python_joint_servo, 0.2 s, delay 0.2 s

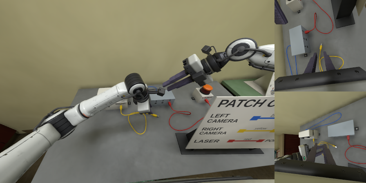R joints 113 67 -111 112 -61 51 49, 476 -178 247, 25 60 -76, -16 -75 -64, 26. L joints 56 6 -64 98 -130 91 -19, 439 -98 105, 18 -33 -93, -98 5 -21, 29. Torso joints 386. Base. Head -4 46. Camera 150 -5 557, 70 -5 -72, -7 -100 0
right.servo_j([1.969, 1.178, -1.939, 1.947, -1.066, 0.895, 0.856])
right.gripper.move(0.026)
left.servo_j([0.972, 0.112, -1.122, 1.706, -2.261, 1.581, -0.335])
left.gripper.move(0.029)
torso.move(0.386)
base.move(0.000, 0.000, 0.000)
head.move(-0.067, 0.800)

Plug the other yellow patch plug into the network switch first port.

right.servo_j([1.927, 1.129, -1.890, 1.784, -0.934, 0.992, 0.671])
left.servo_j([0.997, -0.029, -1.271, 1.605, -2.359, 1.515, -0.435])
head.move(-0.065, 0.797)
